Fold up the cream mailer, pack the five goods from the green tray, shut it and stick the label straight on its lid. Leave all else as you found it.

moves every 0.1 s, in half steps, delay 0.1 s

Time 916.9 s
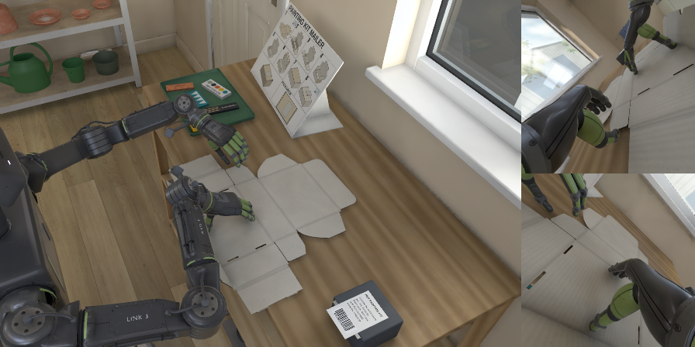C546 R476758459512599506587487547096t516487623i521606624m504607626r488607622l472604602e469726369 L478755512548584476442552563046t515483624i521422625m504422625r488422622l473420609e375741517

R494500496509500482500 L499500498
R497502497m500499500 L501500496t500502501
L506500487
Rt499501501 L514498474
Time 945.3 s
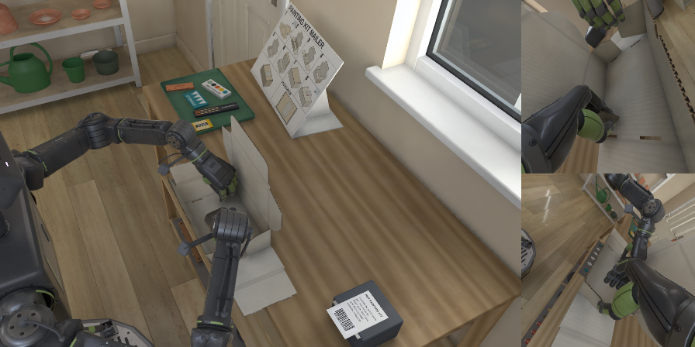C546 R475737424514599509461497592037t515521624i521573625m504572625r488573621l473575609e468716329 L473757480521597511423510563000t514465622i521453625m503454624r488454621l477453608e379730518

R504466448515542533500
R507474441517548539500
R510488435518550540500
R511504431518552540500e440502404
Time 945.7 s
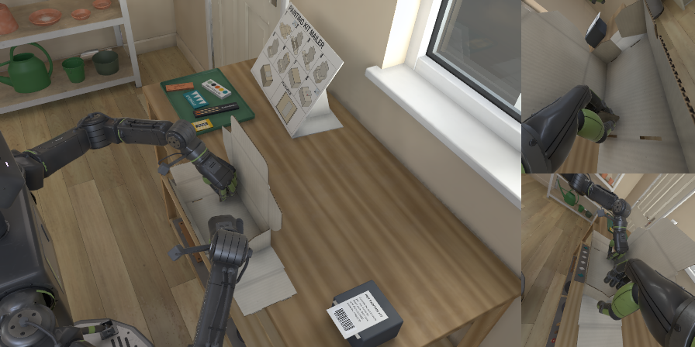C546 R475730412494598519496480598037t515521624i521573625m504572625r488573621l473575609e460718311 L473757480521597511423510563000t514465622i521453625m503454624r488454621l477453608e378730519

R513516432518552540500
R515524432518552540500
R515532432518550540500
R514538434518550540500
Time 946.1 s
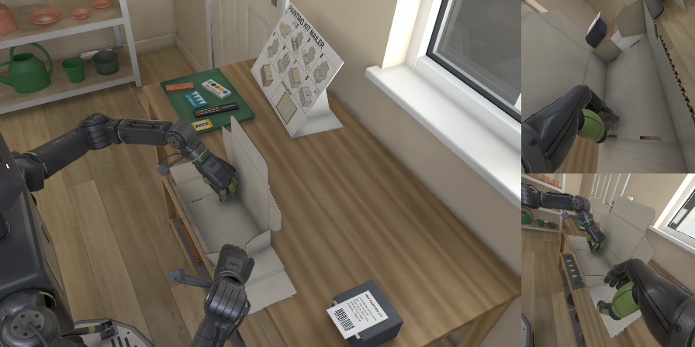C546 R477734397476589539541473587037t515521624i521573625m504573625r488573621l473575609e444718292 L473757480521597511423510563000t514465622i521453625m503454624r488454621l477453608e379731519

R516542440518550540500e421476442
R519548445518550540500
R519552449518550540500
R518556454518552540500
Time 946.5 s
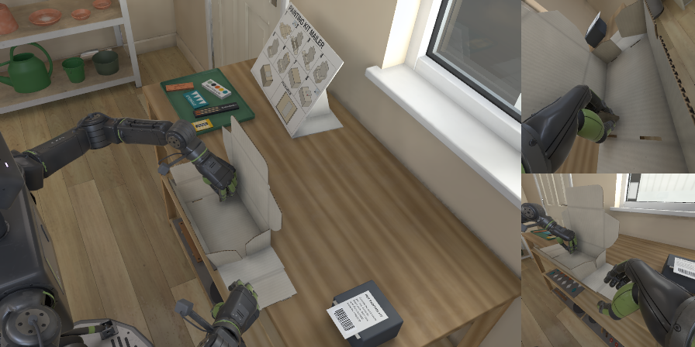C546 R480741386470576558573479565037t515521624i521573625m504573625r488573621l473575609e431714283 L473757480521597511423510563000t514465622i521453625m503454624r488454621l477453608e378730519

R519558456517552539500
R517552463513542533500
R511530482506522519500
hold
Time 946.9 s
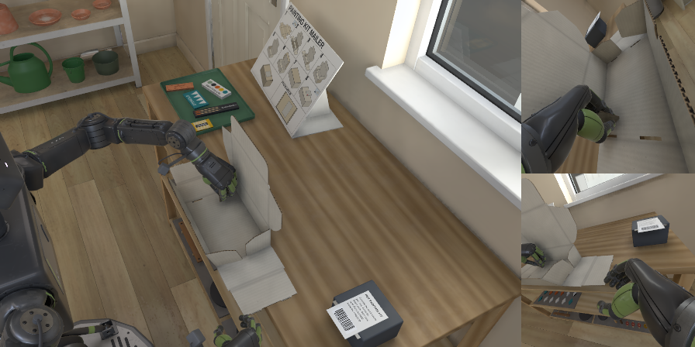C546 R484754376476558578595499530037t515521624i521573625m504573625r488573621l473575609e421709278 L473757480521597511423510563000t514465622i521453625m503454624r488454621l477453608e378731519

hold
hold
hold
hold
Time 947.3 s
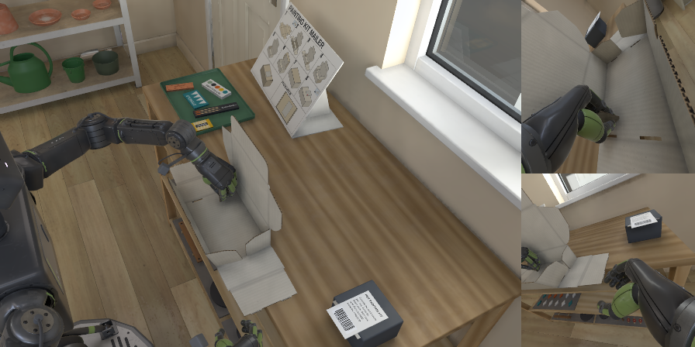C546 R484754376477558578596499529037t515521624i521573625m504573625r488573621l473575609e421709278 L473757480521597511423510563000t514465622i521453625m503454624r488454621l477453608e378731519

hold
R502500506
hold
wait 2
R501522508500502500500t500490500i500510500m500510500r500510500l500510500
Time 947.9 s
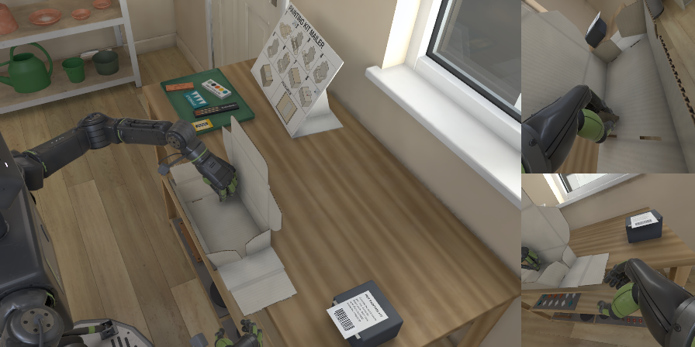C546 R484754376476558578596499529037t515521624i521573625m504573625r488573621l473575609e422709278 L473757480521597511423510563000t514465622i521453625m503454624r488454621l477453608e378731519

R501544515t500479500i500522500m500520500r500521500l500521497
R497552522t501474500i500529500m500528500r500524501l499525494
R496548525t501479500m500522500r500518500l500517494
R491530528t500488499r500511500
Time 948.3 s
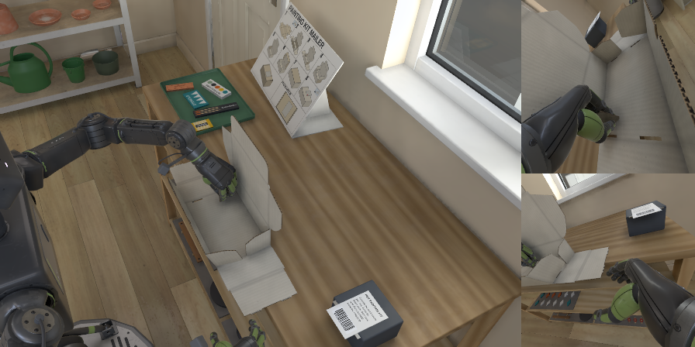C546 R483763379477558578596499528083t515499625i521599626m504596626r488595622l472598606e425711280 L473757480521597511423510563000t514465622i521453625m503454624r488454621l477453608e378731518

R489510531r500507500
R487500532r500504500
R486498532t500499500
R490482527
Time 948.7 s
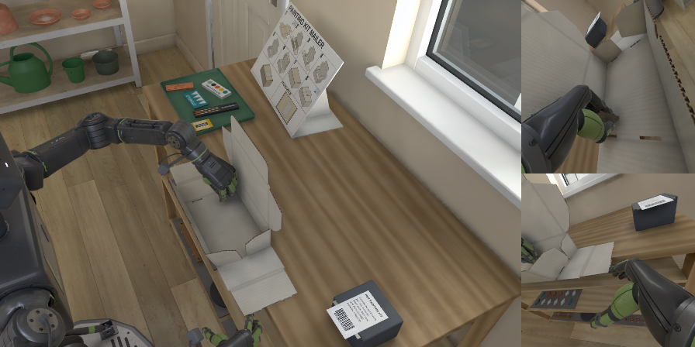C546 R480765385477558578596499528096t515491624i521603625m504603626r488604622l472602603e428713281 L473757480521597511423510563000t514465622i521453625m503454624r488454621l477453608e378731519

R492460522
R498448513
R500448513
R510460518499500498500
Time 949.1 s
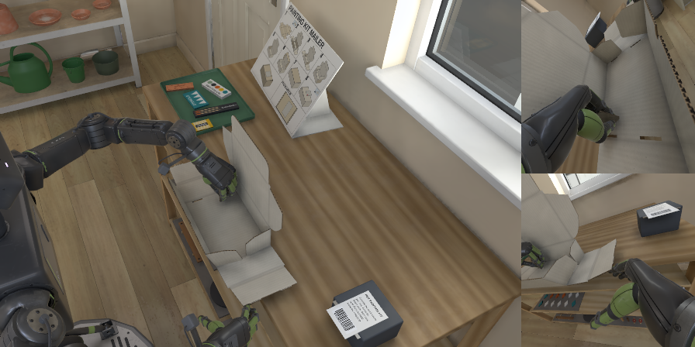C546 R479755389477558578596500528096t515490624i521602625m504603626r488604622l472602603e428712281 L473757480521597511423510563000t514465622i521453625m503454624r488454621l477453609e379730518

R520474523
R527482525499502498500
R530482526497502497500
R517478526495502497500 L499516503
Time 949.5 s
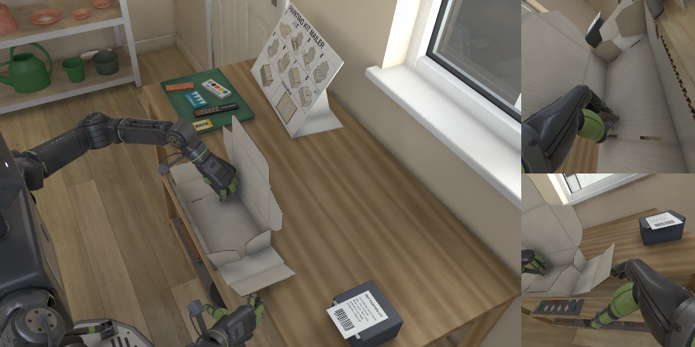C546 R483751393479558578596498527096t515490624i521602625m504603626r488604622l472602603e431715283 L473757480521597511423510563000t514465622i521453625m503454624r488454621l477453609e379730518

R499474523495502497500i501502499 L501494502
R491474522494504496500 L500488500
R488474521492504496500i501502499
R480472530489506493500
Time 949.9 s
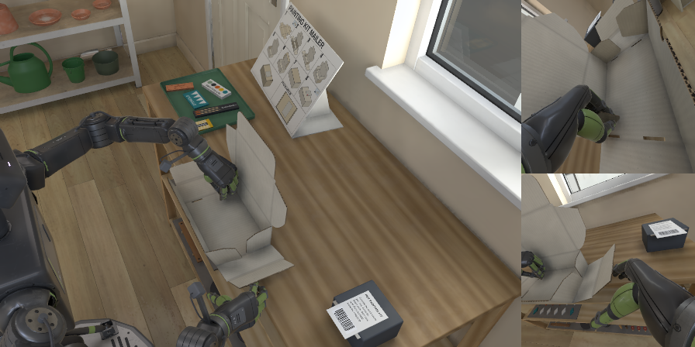C546 R483746398483563576597497525096t515490624i521600626m504603626r488604622l472602603e436717286 L473755480518598510422508562000t515465622i521452625m503454624r488454621l474452609e380729518

R472470543483510487500i501505498 L496498501
R471470552479514482500
R475474553478514480500i501506498e572544569
R477482550478514478500i501506498
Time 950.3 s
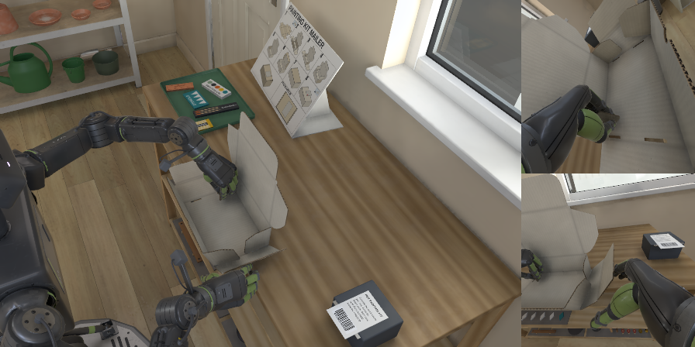C546 R479740407498574567598488516096t515490624i521601626m504603626r488604622l472602603e447724296 L473755480518598510422508562000t515465622i521452625m503454624r488454621l473452609e380729518

R476494548476514479500i501505498
R476500548476514479500i501504498
R476504548473514477500i501503498
R476504542471512478500i501503498
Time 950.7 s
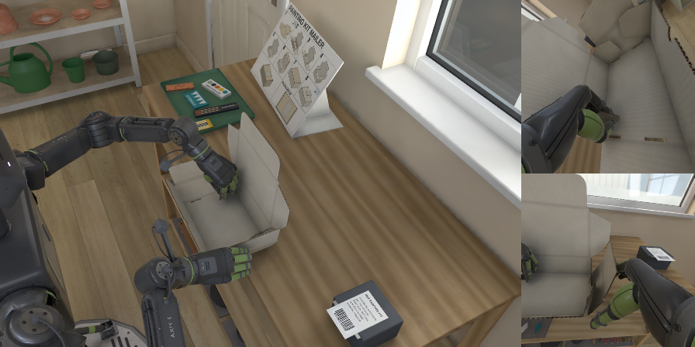C546 R476740415515582555597476509096t515490624i521604625m504603626r488604622l472602603e459729312 L473755480518598510422508562000t515465622i521452625m503454624r488455621l473452609e380729518

R480504534470508480500i501504498
R482506529468506481500i501504498
R484506527467506484500i501504498
R488504521475506487500i501504498
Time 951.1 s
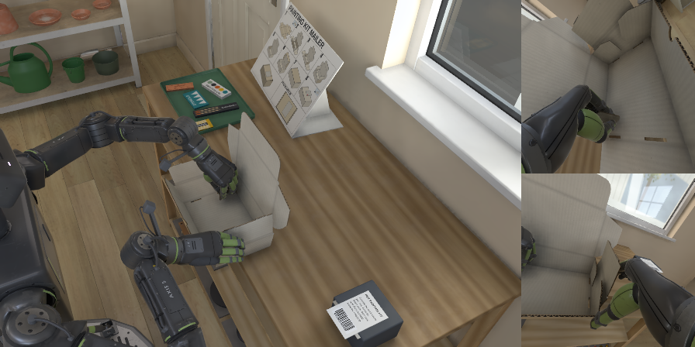C546 R473740422532588535593463508096t515490624i521604625m504603626r488604622l472602603e468730335 L473755480518598510422508562000t515465622i521452625m503454624r488454621l473452609e380729518

Ri501505497
hold
Ri501505497
hold
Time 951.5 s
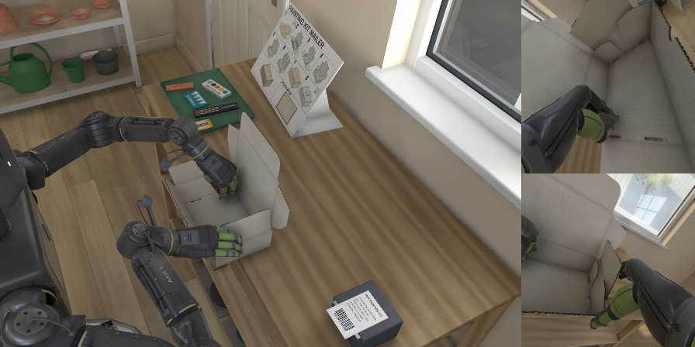C546 R472741423536589528591460509096t515490624i522606624m504603626r488604622l472602603e470728344 L473755480518598510422508562000t515465622i521452625m503454624r488454621l473452609e380729518

hold
R497500499
R494500496
Lt503471486m503510494
Ri500504498
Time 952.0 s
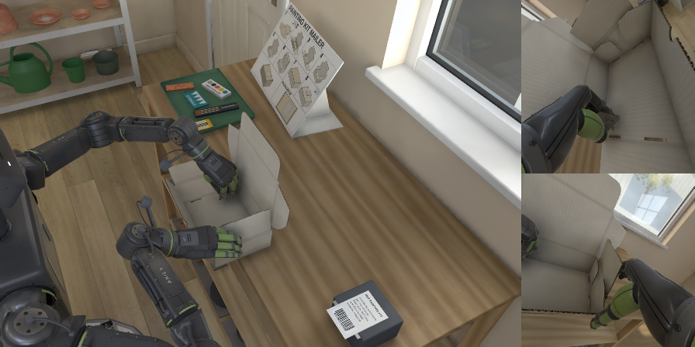C546 R471741423536589528591460509096t515490624i522606624m504603626r488604622l472602603e470728344 L473755480518598510422508562000t515465622i521452625m503454624r488454621l473452609e380729518

hold
hold
R503498501501502491500t500511501i500492500m500492500r500491500l500496502 L500522500
R505498503503504484500t500513501i500488501m500489500r500489500l500494503e503498501 L501542502
R507500502504504480500t500510500m500489499r500489500 L499540503
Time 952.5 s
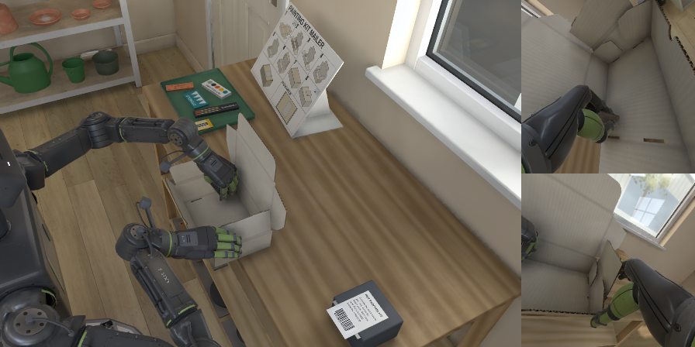C546 R472741423541587528589455508085t515498625i521599625m504597626r488596622l472599605e470728345 L473756480520597510423510562000t515465622i521452625m503454624r489455620l476454608e379730518

R509502503504504482500t500503501i500497501m500501500r500497500l500496502 Lt505471486m502509495r500502499l497499500
R509504503503502489500t500517501i500492502m500499500
R505502503t501533499i499484502m500496500
R501500510494492496500t502538497i499481502m500492500
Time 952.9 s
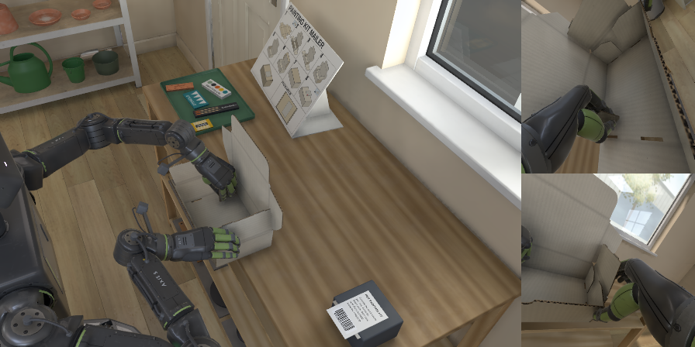C546 R473741423550582529585447505064t515512626i521590627m504593625r488593622l472595607e470728345 L473757480522597511423510563000t515465622i521452625m505454624r488455620l478454607e378731518

R498498518489484491500t503531493i500482499m500489499r500498500l500498501
R498500518488480489500t503524490i500477495m500481498r500486500l500487502
R497500516491480492500t502510495i501483496r500481500l500481502
R498500513496486495500t501504498m500488499r500479500l500479501
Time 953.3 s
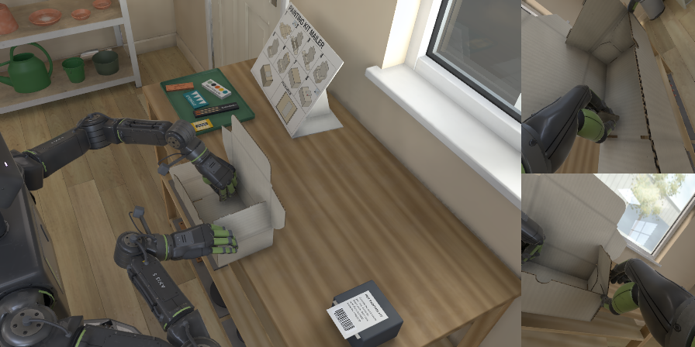C546 R472740425552581529579442519022t515537621i519575625m504574624r488582622l472583609e470727343 L473757480522597511423510562000t515465622i521452625m505454624r488455620l478454607e378731518

Rt501495502i502492499m500496501
Rt501490503i502496500m500500502
Rm500502501
Rt500491502i502498500
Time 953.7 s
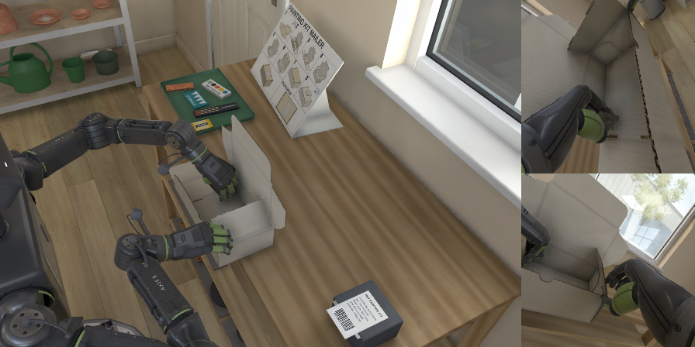C546 R472740425552580530578441521027t515530623i519573625m504571625r488569622l472571609e470727343 L473757480522597511423510562000t515465622i521452625m505454624r488455620l478454607e378731518

hold
Rt500488501i502505500m500506500r500509500l500510500
Rt500478501i502518500m500517501r500517500l499521499
Ri503521499m500516500l500519499
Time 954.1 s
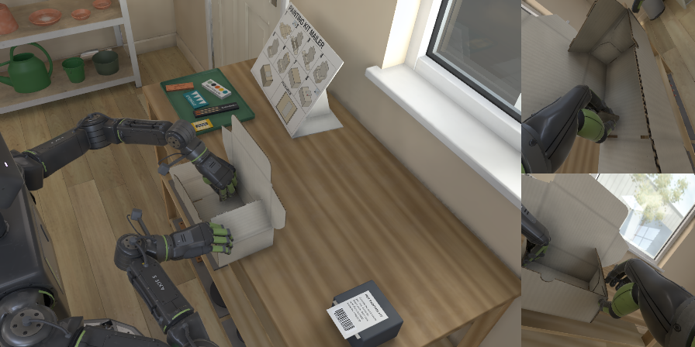C546 R472740426552580530578441521046t515518625i520579625m504578625r488577622l472580610e470727343 L473757480522597511423510562000t515465622i521452625m505454624r488455620l478454608e378731518

Ri503518499m500511500r500513499
Ri502510499
hold
Ri501501500
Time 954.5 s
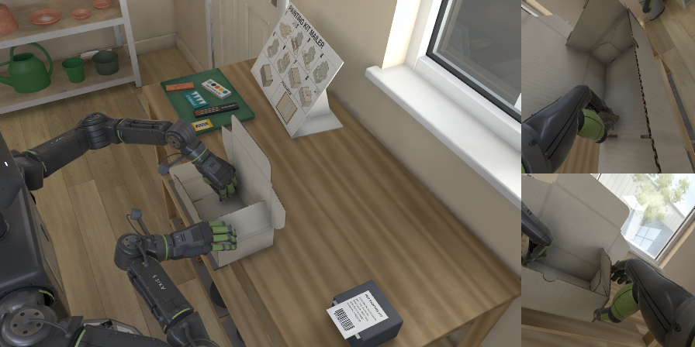C546 R472740426552580530578441522073t515505625i522597624m504589625r488589621l472591609e470727343 L473757480522597511423510563000t515465622i521452625m505454624r488455620l478454608e378731518

R503500503498498501500i501498500
R502502506497488497500i501497501e499488484 L503518501
R503502501500500500500i501495501 L503502501500500500500
Ri501495501
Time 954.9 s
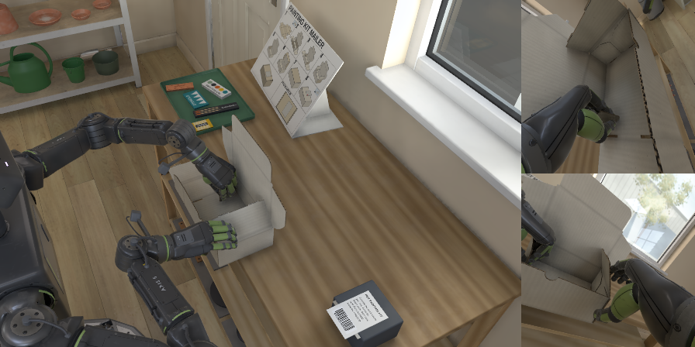C546 R472741426552580531576441525073t515504625i522596625m504589625r488590621l472591609e470726341 L473757480521597511423510563000t515465622i521452625m505454624r488455621l478454608e379731518

Ri500494501
Ri500493501 L500506500l499500500
hold
R501502502498498501500i500493500 L500504500497500503500l501500500
R500508506495486497500i500492500 L499500498496500508500
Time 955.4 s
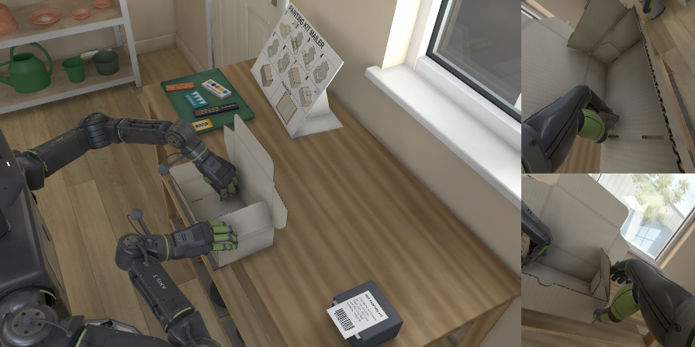C546 R472740426552580531578441522071t515504625i522593625m504589625r488590621l472591609e470726343 L474756480522597511423510563000t516465622i521452625m505454624r488455621l476453608e378731519

R501512510494474494500 L497496497495500510500
R497512511493468492500i500493500
R494510513494468494500 Lt503471487l500499500
R491508516491468499500 Lt503471486l496498501
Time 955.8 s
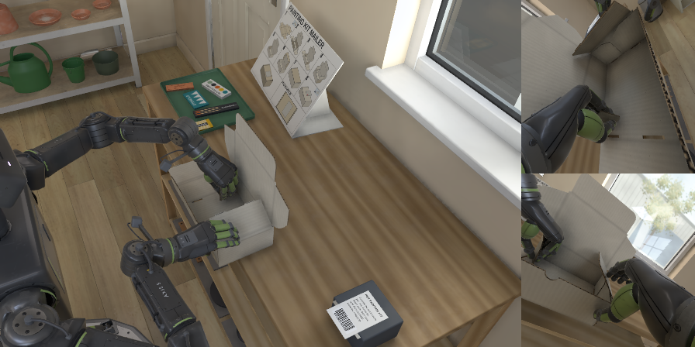C546 R473742429550579536569439537069t515504625i520588625m504589625r488590621l472591609e468725334 L473756480518598509422508562000t516465622i521452625m505454624r488455621l477453608e380730518

R489510518486468503500 L499498496
R493514517483470506500 L499498496
R496516514484472508500i501498501 Ll499500500
R497514509482474510500i501499501
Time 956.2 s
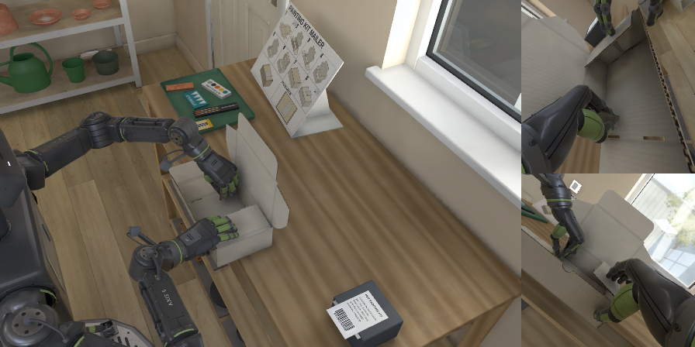C546 R471745433540583538560445558068t515504625i521586625m504589625r488590621l472591609e467722328 L473756480518598509422508562000t515465622i521452625m505454624r488455621l475452609e380730518

R497512505482478510500i501500501 Ll500501499
R499510503489486506500
Ri500501500m500497500
R499504498i500502500 Lt503471486l500498501
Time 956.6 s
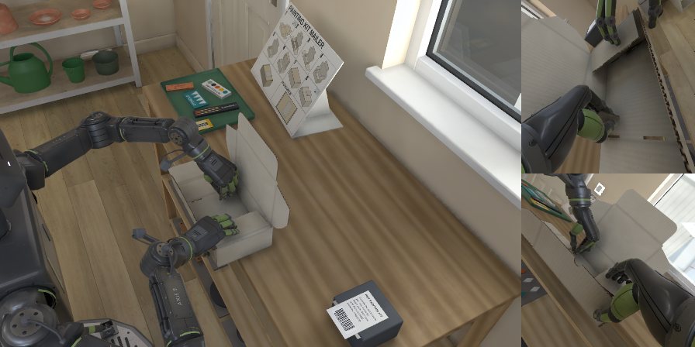C546 R470747434531588535553453570069t515504625i522586626m504592625r488590621l472591609e467720326 L473756480518598509422509562000t515465622i521452625m505454624r488455621l476453608e380730518

Rm501496500
R497502497497500505500t500491500i500511500m501505501r500509500l500507497
R492500490488496515500t500483498i500518498m501514500r500514500l500513494 Ll497499500
R489498485478492522500t500485498m501516500r500514500l500512494
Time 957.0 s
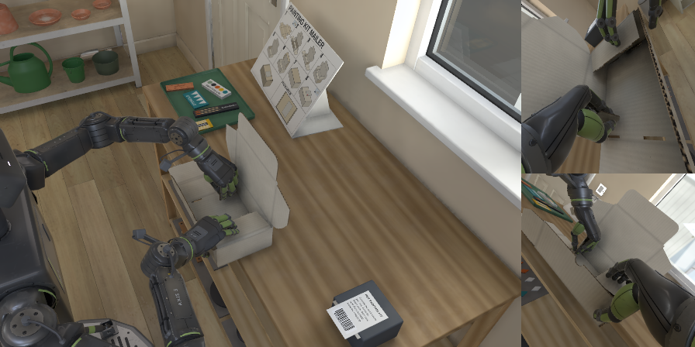C546 R470747434530589535554454571073t515503625i522590626m504593625r488591621l472592608e467720326 L473756480518598509422508562000t515465622i521452625m505454624r488455621l476451609e380730518

R491494486475486521500m500514499e499456498 Le500500500
R496492489477482518500m500508499r500504500
R505492490478476516500m500504500r500503500
R512492492479472511500m500501500
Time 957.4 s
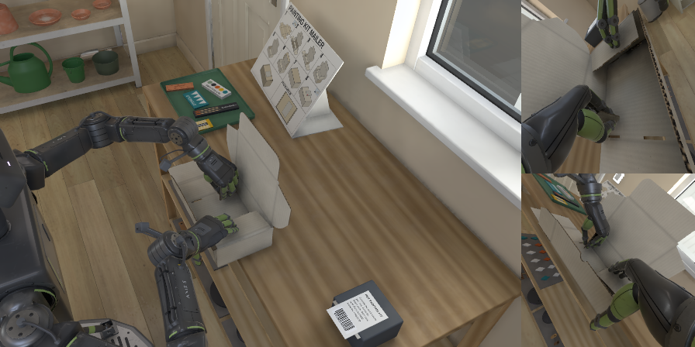C546 R468746430515597521551474582096t515488623i522606624m504611625r487606621l472602603e467712325 L473756480518598509422508562000t515465622i521452625m505454624r488455621l475451608e380729518

R516490492480470511500m500496501r500501501
R517488494480470511500m500494501r500500501
R515490495482470508500m499493501
R516494497483468506500m499493501r500499500 Lm500510494r501503498l499500500
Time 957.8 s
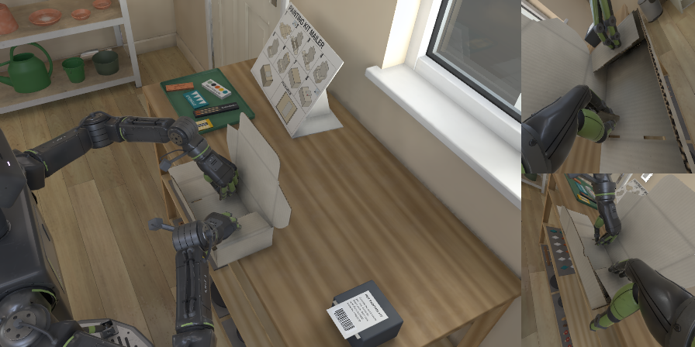C546 R472744428503600507531492595096t515488623i522606624m504611625r488609622l472602603e467707327 L473756480518598509422508562000t515465622i521452625m505454624r488455621l475451608e380729518

R518498496485466505500m500493501r500499500
R518498496488464502500m500494501r500499500
R518498496490464501500m501494501
R516500497490464501500e507498527
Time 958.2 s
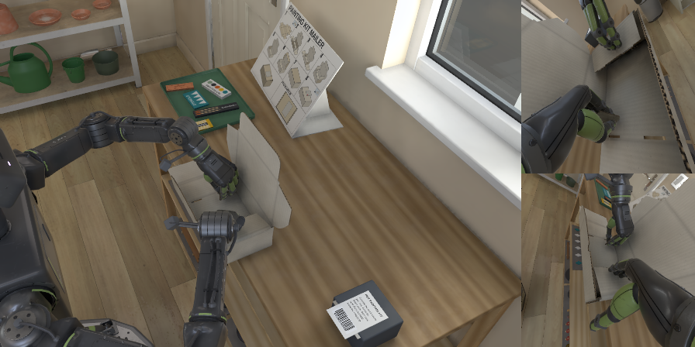C546 R475743428500600498505502600096t515488623i522606624m503607625r488607622l472603603e468708331 L473756480518598509422509562000t515465622i521452625m504454624r489455621l475451608e380729518

R516502499494464500500 Lr500502499l500499500
R516504499498464501500
R517506501503464501500
R519506500504464501500m500499501
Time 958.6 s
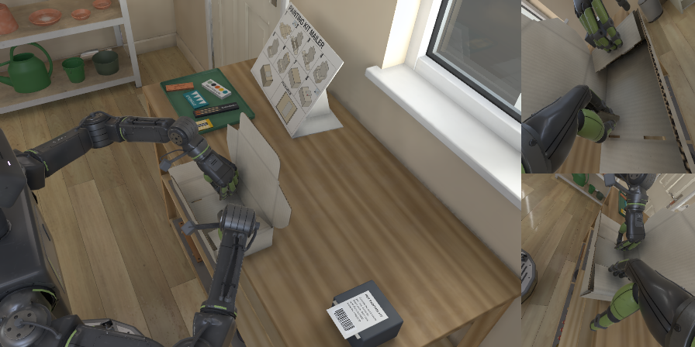C546 R479743428500600496478504598096t515488623i522606624m504604625r488607622l472603603e470709336 L473756480518598509422509562000t515465622i521452625m504454624r488454621l475451608e380729518

R519506500504464501500m500500501
R517510501505468503500m500501501 Lt502471486r500503498l500498501
R509516503503480501500
R501522504m500501500
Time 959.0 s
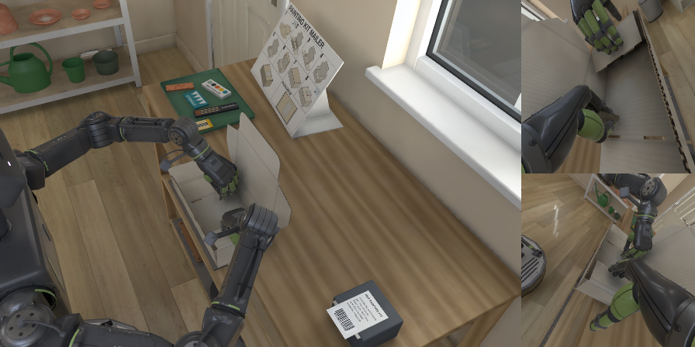C546 R483745428499600500455499589096t515488623i522606624m504604626r488607622l472603603e471713341 L473756480518598509422509562000t515465622i521452625m504454624r488455620l475450609e380729518

R497526505
R497530505m500501500
R496530506e501504504 Lm501511494r501503499l498500500
R496526508e501502504
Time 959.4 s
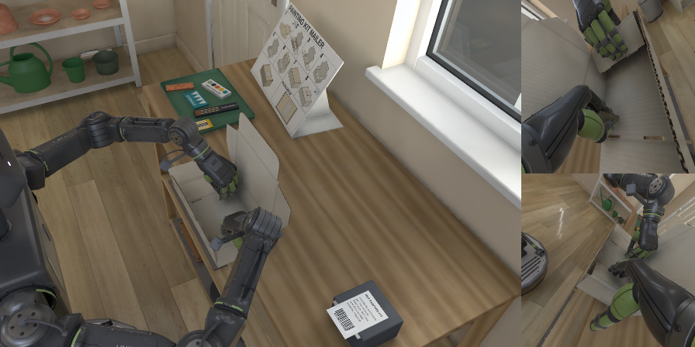C546 R483750430499600500454499589096t515488623i522606624m504606626r488607622l472603603e471715342 L473756480518598509422508562000t515465622i521452625m504454624r487455620l475449609e380729518

Rm499500500e501504504 Le501504497
hold
hold
R499502498i499499500
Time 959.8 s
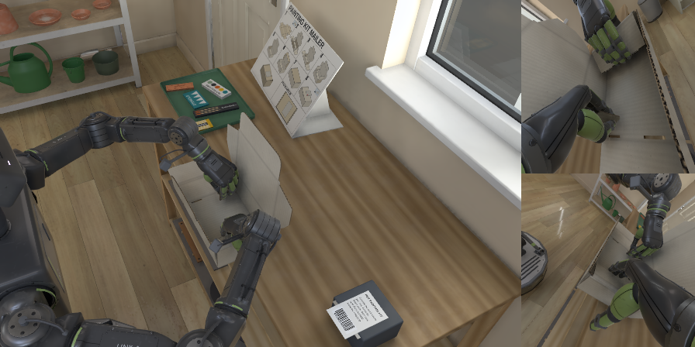C546 R483753431499600500454500589096t515488623i522607624m504607626r488607622l472603603e471715342 L473755480518598509422508562000t515465622i521452625m504454625r487455621l474449609e380730518

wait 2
Ri500498501m501500500
hold
Rt502510502i500496502m500493500r500496500 Lm501511493l500501500
Rt504522502i500499500m500483501r499487502
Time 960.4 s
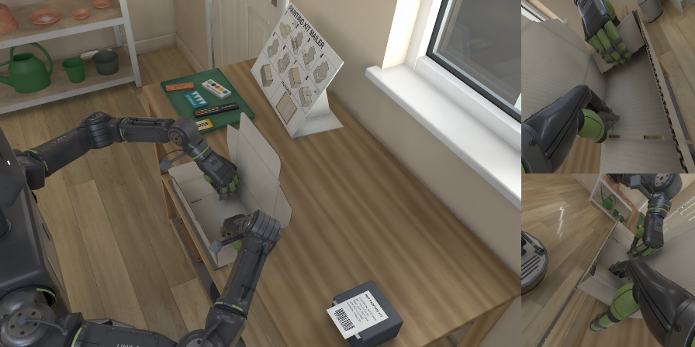C546 R483753431499600500454500589096t515488623i521607624m504607626r488607622l472603603e471716342 L473756480518598509422509562000t515465622i521452625m504454625r487455621l474449609e380730518

Rt505535503m500498500r498483503
Rt503532502m500495500r495483502
Rt502525500i501500500m500484500r495483501
Rt502520498i501485503m500484500r496483500
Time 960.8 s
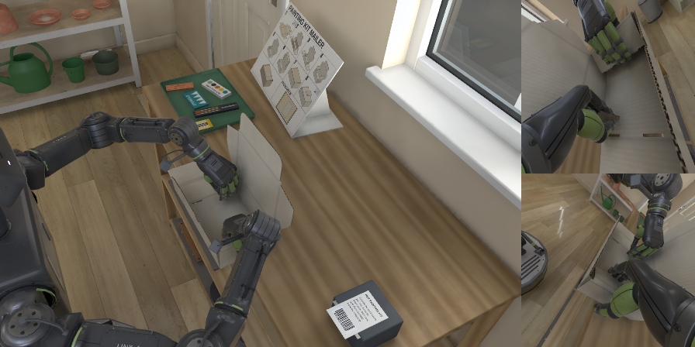C546 R483753431499600500454500589063t520523627i521602625m504600626r484593624l472603603e471716342 L473756480518598509422509563000t515465622i521453625m505454625r487454621l474450609e380730518

Rt502520497i503483504m498491503r497483499
Rt502529492i502483503m498493503r499483498
Rt501531491i500483501m498492503r501484498
Rt498527491i499483500m500489501r503485498
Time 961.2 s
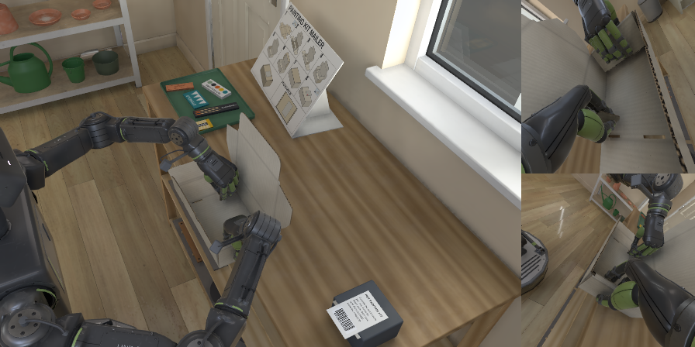C546 R483753430499600499454500589033t522536626i523583629m502585629r481578623l469602604e471716342 L473756480518598509422508562000t515465622i521452625m505454625r488455621l474451609e380730518

Rt495521492i498483499m501488499r504488498
Rt492513494i499483498m502487498 Lr501503498l498499500
hold
hold
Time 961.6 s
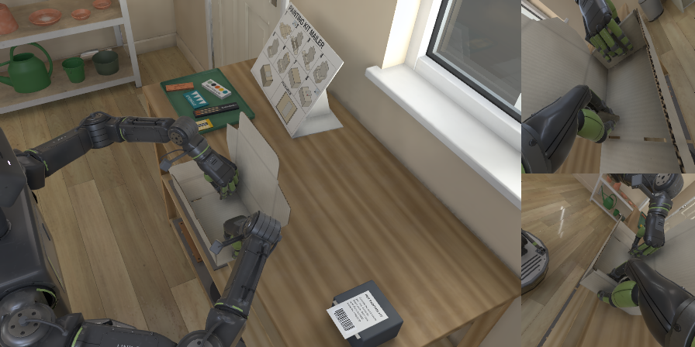C546 R483753430499600499454500589021t521538626i522574629m503574629r484571623l470602603e471716342 L473756481518598509422509562000t515465622i521452625m505454625r488455621l475451608e379730518

R497494503t497514496i498477495m501491496r502497499l502491504
R498490501t499530488i498470492m501488495r502496499l502480506 Lm500512492l497499501
R500490500t502543478i497465488m501486494r502495498l501470505
R499490498t504548473i497466487r501496499l501465501
